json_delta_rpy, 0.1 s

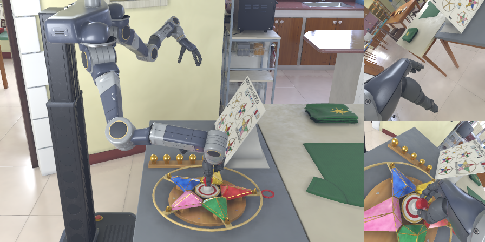R 464 -373 875, -1 1 -100, 7 100 1, 25, tips 14 27 124, 24 67 125, 6 67 124, -10 40 60, -21 40 55. L 420 630 1000, -1 0 -100, -90 43 0, 96, tips 15 12 123, 21 -106 124, 4 -106 125, -13 -107 122, -28 -104 102. Base. Camera 353 -1539 1650, 1 90 -43, 100 -1 1

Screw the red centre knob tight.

{"right": {"rotation": {"roll": 0.1, "pitch": -0.3, "yaw": -12.6}, "grip": 0.11, "thumb": {"thumb_x": -0.2, "thumb_y": -3.5, "thumb_z": 2.0}, "index": {"index_x": -0.2, "index_y": 1.4, "index_z": 0.5}, "middle": {"middle_x": 0.0, "middle_y": 1.5, "middle_z": 1.1}, "ring": {"ring_x": 0.0, "ring_y": 0.4, "ring_z": -1.3}}}
